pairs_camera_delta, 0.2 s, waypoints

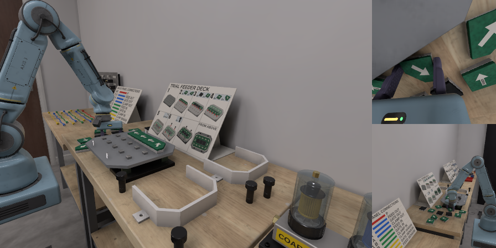R -358 76 845, 4 100 7, -94 6 -35, 60. Base. Camera 315, 2 -97 -26

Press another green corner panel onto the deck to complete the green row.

position x=+1 y=+0 z=+1 rotation rx=+0.4 ry=-0.1 rz=+0.2 grip=-40
